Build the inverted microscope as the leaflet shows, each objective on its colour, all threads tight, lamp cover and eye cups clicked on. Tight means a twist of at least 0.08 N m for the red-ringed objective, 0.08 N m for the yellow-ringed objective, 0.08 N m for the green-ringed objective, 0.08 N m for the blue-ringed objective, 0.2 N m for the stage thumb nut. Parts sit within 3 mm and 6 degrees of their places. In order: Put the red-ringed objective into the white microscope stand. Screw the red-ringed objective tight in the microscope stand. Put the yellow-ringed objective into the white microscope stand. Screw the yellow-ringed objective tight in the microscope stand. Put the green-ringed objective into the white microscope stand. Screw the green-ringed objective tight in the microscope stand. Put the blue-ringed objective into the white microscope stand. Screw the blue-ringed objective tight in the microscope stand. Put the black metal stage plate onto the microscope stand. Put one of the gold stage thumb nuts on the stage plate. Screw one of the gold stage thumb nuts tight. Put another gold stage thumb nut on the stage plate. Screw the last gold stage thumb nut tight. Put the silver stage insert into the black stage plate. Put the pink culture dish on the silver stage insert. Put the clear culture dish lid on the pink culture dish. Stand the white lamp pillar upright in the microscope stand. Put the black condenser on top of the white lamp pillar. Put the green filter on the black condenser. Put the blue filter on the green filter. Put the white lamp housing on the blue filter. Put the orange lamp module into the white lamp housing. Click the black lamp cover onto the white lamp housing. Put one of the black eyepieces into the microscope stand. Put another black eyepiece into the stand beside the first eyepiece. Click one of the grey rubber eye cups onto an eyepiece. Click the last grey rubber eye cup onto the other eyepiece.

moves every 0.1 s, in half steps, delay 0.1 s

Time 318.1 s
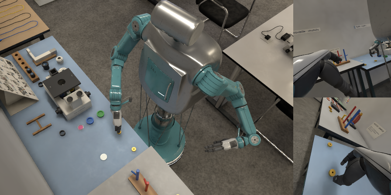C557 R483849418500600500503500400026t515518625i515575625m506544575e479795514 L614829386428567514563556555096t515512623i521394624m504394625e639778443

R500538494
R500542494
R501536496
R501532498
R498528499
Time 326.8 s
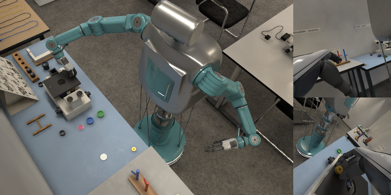C557 R405822493500600500570500429001t501536624i529560626m506545568e447757533 L614829386428567514563556555096t515512623i521394624m504394625e639778443

Rt507503499i495494498
Rt508503500i494495498
Rt509503499i494495498
Rt510504499i493495498
Rt511505498i494494497
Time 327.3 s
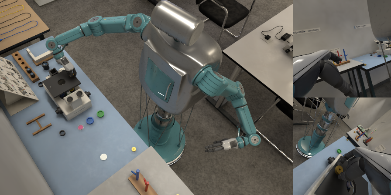C557 R405822493500600500570500429006t505533624i524564626m506545569e447757533 L614829386428567514563556555096t515512623i521394624m504394625e639778443

Rt510506498i494493497
Rt509506498
Rt505499500i497500500
Rt504496500i499502500
Rt502495500i499504500
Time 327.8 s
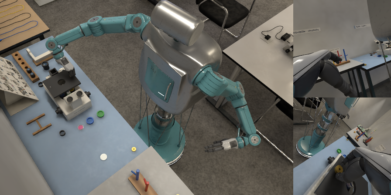C557 R404822493500600500570500429011t513529624i515566626m506545569e447757533 L614829386428567514563556555096t515512623i521394624m504394625e639778443

Rt499496500i502503500
Rt492499500i508501500
Rt487504500i513496500
Rt486508500i514493500
Rt491508500i509492500
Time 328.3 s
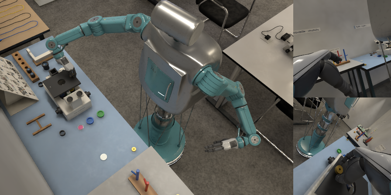C557 R405822493500600500570500429016t507526624i523569626m506545569e447757533 L614829386428567514563556555096t515512623i521394624m504394625e639778443

Rt498509500i501492499
Rt505509499i496491498
Rt507509499i494491498
Rt507504500i495494499
Rt507503500i495494498
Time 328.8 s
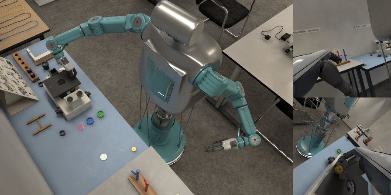C557 R405822493500600500570500429001t501536624i529560626m506545569e447757533 L614829386428567514563556555096t515512623i521394624m504394625e639778443

Rt508503500i495495498
Rt509503499i494495498
Rt510504498i494495497
Rt510504498i493494497
Rt510505498i494493497
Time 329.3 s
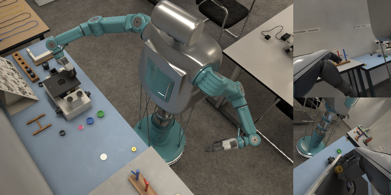C557 R405822493500600500570500429008t507532624i523564626m506545569e447757533 L614829386428567514563556555096t515512623i521394624m504394625e639778443

Rt509506498i495493498
Ri497492498
Rt502498500i497501500
Rt501495500i499504500
Rt500495500i501504500
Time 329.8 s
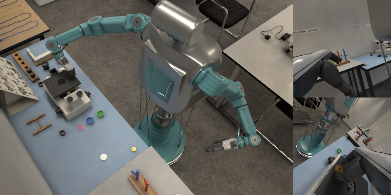C557 R405822493500600500570500429012t514529624i515566626m506545569e447757533 L614829386428567514563556555096t515512623i521394624m504394625e639778443

Rt495497500i506502500
Rt488502500i511498500
Rt485506500i514494500
Rt488509500i511492500
Rt495509499i504492499
